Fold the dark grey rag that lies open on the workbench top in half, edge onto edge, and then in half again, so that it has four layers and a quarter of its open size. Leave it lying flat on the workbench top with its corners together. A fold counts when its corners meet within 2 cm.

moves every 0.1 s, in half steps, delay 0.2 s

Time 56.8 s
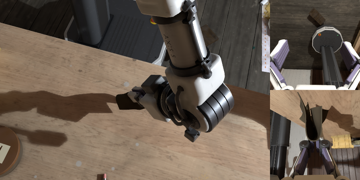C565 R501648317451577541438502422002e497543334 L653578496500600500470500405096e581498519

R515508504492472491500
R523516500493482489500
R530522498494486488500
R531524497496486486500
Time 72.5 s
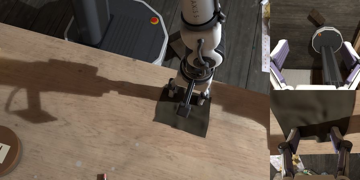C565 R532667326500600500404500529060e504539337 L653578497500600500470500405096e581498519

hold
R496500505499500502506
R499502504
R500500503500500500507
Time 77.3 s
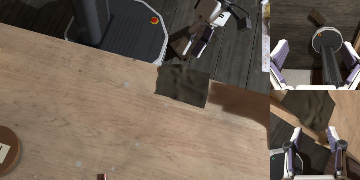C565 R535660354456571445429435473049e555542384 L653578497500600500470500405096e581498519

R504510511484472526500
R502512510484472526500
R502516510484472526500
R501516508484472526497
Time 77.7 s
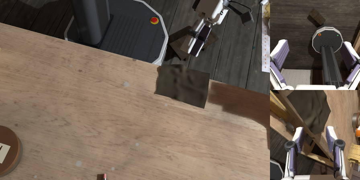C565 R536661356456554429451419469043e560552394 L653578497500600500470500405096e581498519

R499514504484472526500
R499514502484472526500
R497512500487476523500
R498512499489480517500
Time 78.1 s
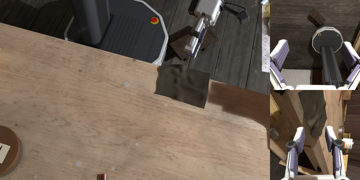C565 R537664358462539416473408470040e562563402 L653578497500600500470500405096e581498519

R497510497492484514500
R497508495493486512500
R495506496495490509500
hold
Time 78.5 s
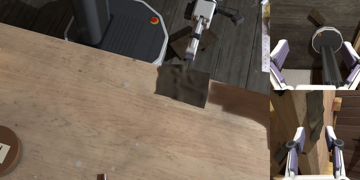C565 R537667357469528409488404474040e561572404 L653578497500600500470500405096e581498519

hold
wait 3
R498500499
R500500497
hold
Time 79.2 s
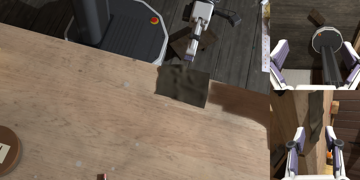C565 R536668357471526408492404475040e560575404 L653578497500600500470500405096e581498519

hold
hold
R497500495500500500497
R494502488500500500492
R494502482
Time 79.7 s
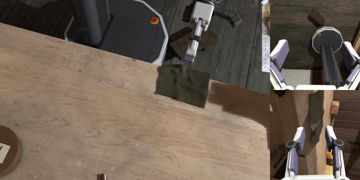C565 R537668356471526408492404475040e560575404 L653578497500600500470500405096e581498519

R495502481500500500496
R493502479
R492502481500500500496
R493500484
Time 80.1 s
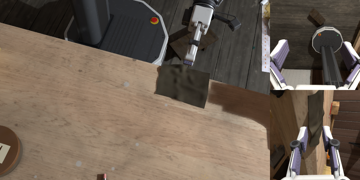C565 R536668353471526408492403475028e559576401 L653578497500600500470500405096e581498519

R493500487
hold
hold
hold
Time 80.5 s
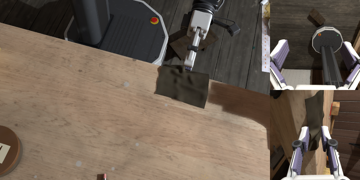C565 R535669350471526408492403475024e558576398 L653578497500600500470500405096e581498519

R499498502498500499488
hold
hold
hold
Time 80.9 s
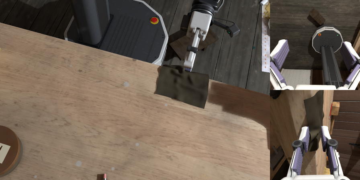C565 R535669349471526408492403475017e558577397 L653578497500600500470500405096e581498519

R497498500500500500488
hold
hold
hold
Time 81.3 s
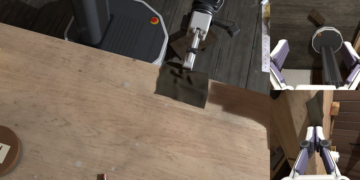C565 R535669349471526408492403476002e558577397 L653578497500600500470500405096e581498519

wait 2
R498490499504500501500
R500482497508500499500
R500478497515500497500
R497484497521500493500
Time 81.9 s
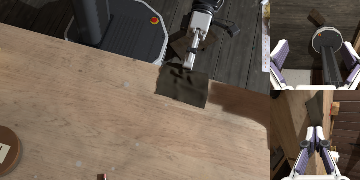C565 R535668349471526408492404475002e558576397 L653578497500600500470500405096e581498519

R497484495527500491500
R496484492533500491500
R496482492536500490500
R496484492537500489500
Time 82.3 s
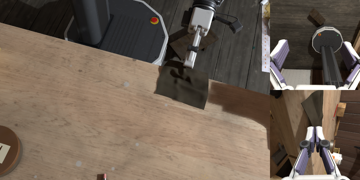C565 R535665348473539412489408462002e559566393 L653578497500600500470500405096e581498519

R495484491540502488500
R495484491540502488500
R495484491540500488500
R495486491540500488500
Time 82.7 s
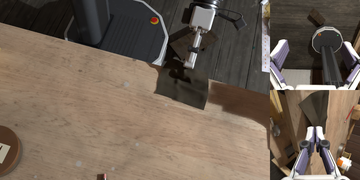C565 R534662347476559423483419444002e555551382 L653578497500600500470500405096e581498519

R494486488540500488500
R494486488538500487500
R494488488538500487500
R493488487540500488500
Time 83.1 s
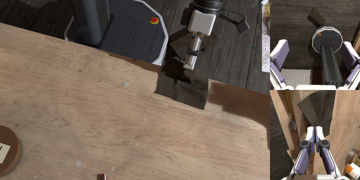C565 R534660345482579442477439424001e543537365 L653578497500600500470500405096e581498519

R491490485540500488500
R491490485540500488500
R493492487537500489500
R494494488537500489500
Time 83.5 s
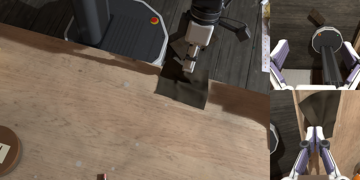C565 R533658341490594468473467410001e522530348 L653578497500600500470500405096e581498519

R494494488539500490500
R494494488540500488500
R493496487538500487500
R493496487538500487500
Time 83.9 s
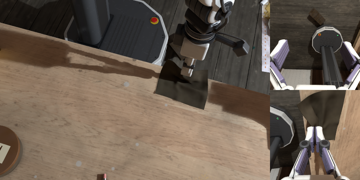C565 R532657338497600494471494405001e501530338 L653578497500600500470500405096e581498519

R492498488540500488500
R493498489540500488500
R493498489540500488500
R494498488538500487500
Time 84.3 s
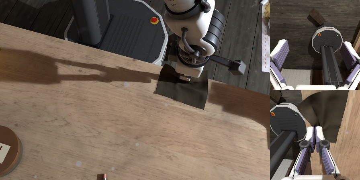C565 R531657335506598520471521407001e489535333 L653578496500600500470500405096e581498519

R494500488538500487500
R494502488538500487500
R495504491538500487500
R496504492536500488500
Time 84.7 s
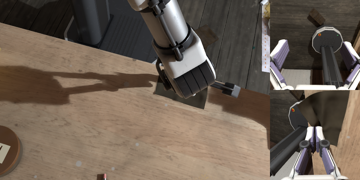C565 R529657332513588545473547416002e489541332 L653578497500600500470500405096e581498519

R496506492533500488500
R496506492529500490500
R495504496525500492500
R497502500518500494500
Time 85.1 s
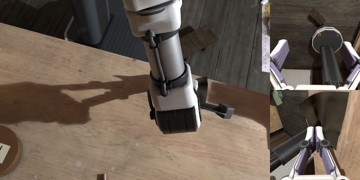C565 R529658329520573565478568430002e497553334 L653578496500600500470500405096e581498519

hold
hold
hold
hold
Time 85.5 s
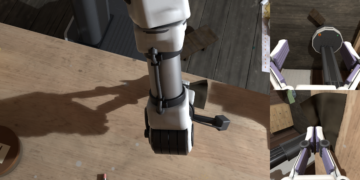C565 R529660328523563574482577439002e501563335 L653578496500600500470500405096e581498519

R497498503502500501500
hold
R496498499
R492498494
R492500491
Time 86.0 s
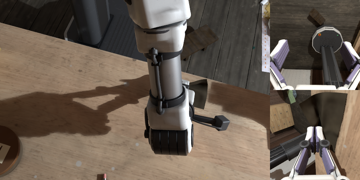C565 R528660328523563574481578440002e502564336 L653578497500600500470500405096e581498519

R493502492
R493502492
R493504492
R493504492
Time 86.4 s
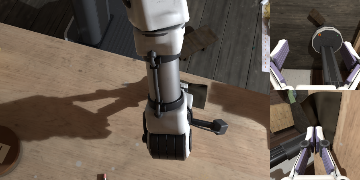C565 R527660326523563574481578440002e501566336 L653578497500600500470500405096e581498519

R495506493
R494508495
R494508495
R494510495
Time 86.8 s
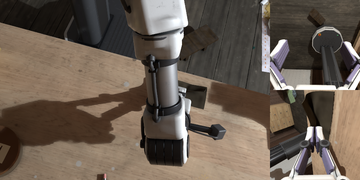C565 R527661324523563574481578440002e501570336 L653578497500600500470500405096e581498519

R495510496
hold
hold
hold
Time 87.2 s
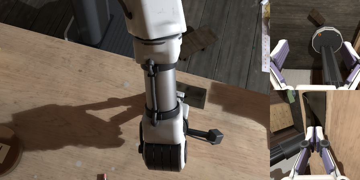C565 R526664322523563574481578440002e501575338 L653578497500600500470500405096e581498520

R497496503
hold
R499496504
R501496508501502498500
R500496510
hold
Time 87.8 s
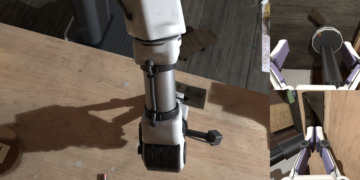C565 R526665322523563574481578440002e501575338 L653578497500600500470500405096e581498520

R498494506500500500514
R499490507500500500512
R499488504
R497488500
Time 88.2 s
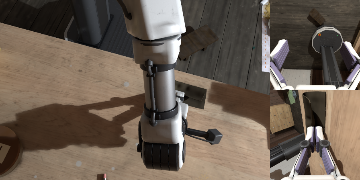C565 R526664323524562574481578440002e501574338 L653578497500600500470500405096e581498519

R495488493
R493484487
R491482483500500500504
R493482484
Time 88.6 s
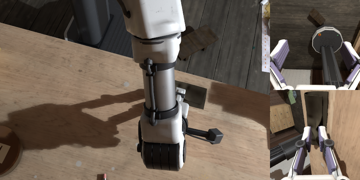C565 R526663322524562574481578440014e501573337 L653578497500600500470500405096e581498519

R495484491496494499507
R496488499489482494500
R497488503483472492503
R498490506482470491500
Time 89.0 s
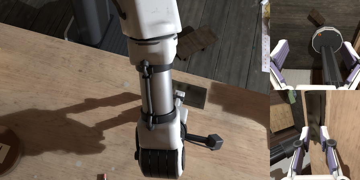C565 R525660319524563574481578440020e500573337 L653578496500600500470500405096e581498519

R499488507482470491503
R499490507482470491500
R499490507480470489503
R499490507480468489500
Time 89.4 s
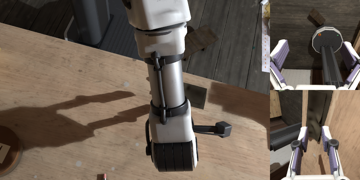C565 R525659319513570570499571429027e501565336 L653578497500600500470500405096e581498520

R500490510482468491504
R501492511482470491500
R501494511482470491503
R500494510482470491500
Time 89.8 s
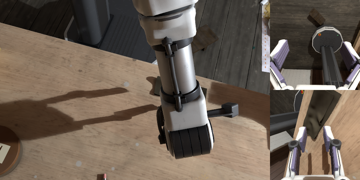C565 R525657320504578563520561423034e501556335 L653578496500600500470500405096e581498519

R500494510482470491503
R501494511482470491500
R501496511482470491500
R500496510482470491500
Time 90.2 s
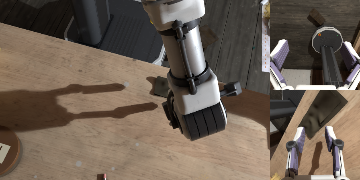C565 R525657321498585553539549422040e500548334 L653578497500600500470500405096e581498519

R500498510482470491505
R498498512482470491500
R500498513482470491500
R500498513482470491500
